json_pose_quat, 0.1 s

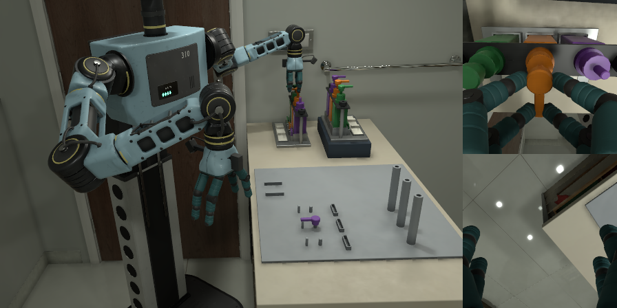R 471 -231 247, 0 0 -100, 0 100 0, 112, tips 19 -66 131, 19 66 131, -19 66 131, -19 -66 131. L 100 673 210, 0 0 -100, 62 -78 0, 19, tips 18 17 130, 19 -18 130, -19 -10 130, -19 9 130. Base. Camera 980 -804 720, -58 69 -43, 78 63 -4
{"right": {"position": [0.471, -0.231, 0.247], "rotation": [0.001, 0.000, -1.000, 0.001], "gripper": 0.112, "thumb": [0.019, -0.066, 0.131], "index": [0.019, 0.066, 0.131], "middle": [-0.019, 0.066, 0.131], "ring": [-0.019, -0.066, 0.131]}, "left": {"position": [0.100, 0.673, 0.210], "rotation": [0.001, -0.945, -0.328, 0.000], "gripper": 0.019, "thumb": [0.018, 0.017, 0.130], "index": [0.019, -0.018, 0.130], "middle": [-0.019, -0.010, 0.130], "ring": [-0.019, 0.009, 0.130]}, "base": [0.000, 0.000, 0.000]}

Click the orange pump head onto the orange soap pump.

{"right": {"position": [0.470, -0.231, 0.247], "rotation": [0.001, 0.000, -1.000, 0.000]}, "left": {"position": [0.100, 0.673, 0.207], "gripper": 0.004, "thumb": [0.018, -0.001, 0.123], "index": [0.020, 0.011, 0.115], "middle": [-0.019, 0.018, 0.113], "ring": [-0.019, -0.019, 0.112]}}
